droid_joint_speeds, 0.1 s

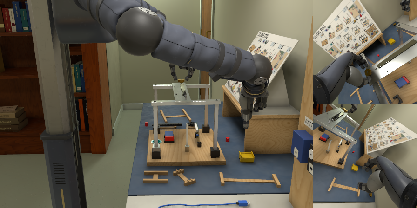R joints 51 57 -73 81 117 -48 -72, 529 -262 1034, 4 13 -99, 31 94 14, 44, tips 15 18 124, 24 76 125, 6 76 125, -10 40 66, -21 39 60. L joints 58 45 -97 138 16 -88 92, 369 108 1086, 0 -1 -100, -100 9 0, 31, tips 15 -23 125, 24 -70 125, 6 -70 125, -10 -40 66, -22 -39 59. Torso joints 934. Base. Camera 251 -1112 1362, 1 95 -30, 100 -2 -2

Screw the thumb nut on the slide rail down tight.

[0.02, 0.02, -0.01, 0.04, -0.02, 0.00, 0.05, 0.54, 0.000, 0.000, 0.000, 0.000, 0.000, 0.000, 0.000, 0.000, 0.000, 0.000, 0.000, 0.000, 0.000, 0.000, 0.000, -0.18, -0.42, 0.21, -0.16, 0.15, -0.95, 0.87, 0.67, 0.000, 0.000, 0.000, 0.000, 0.000, 0.000, 0.000, 0.000, 0.000, 0.000, 0.000, 0.000, 0.000, 0.000, 0.000, -0.011, 0.000, 0.000, 0.00]
